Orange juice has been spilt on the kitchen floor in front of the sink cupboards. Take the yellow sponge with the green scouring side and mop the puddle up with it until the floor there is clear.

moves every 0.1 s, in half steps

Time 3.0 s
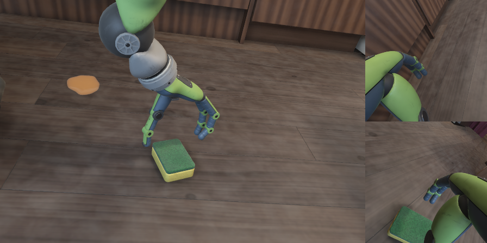C535 R510594368500600499591500540102t515483643i523599644m506600643e498446340 L467544484499600500432500426118t515527641i523390644m506390644e398409453

hold
R500496500
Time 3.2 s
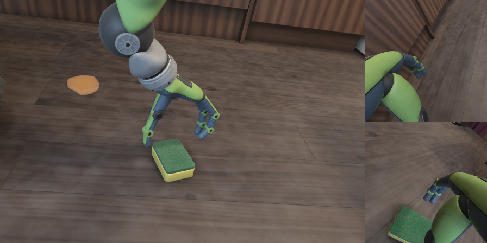C535 R510594368500600499591500541102t515483643i523599644m506600643e498446340 L467544484499600500432500426118t515527641i523390644m506390644e398409453

R500494500
hold
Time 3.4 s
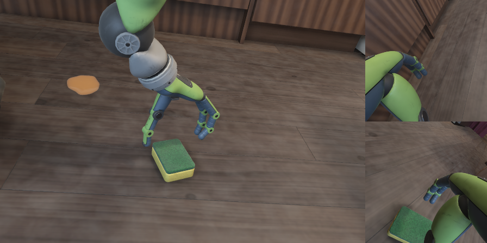C535 R510594368500600499591500540102t515483643i523599644m506600643e498446340 L467544484499600500432500426118t515527641i523390644m506390644e398409453

hold
hold
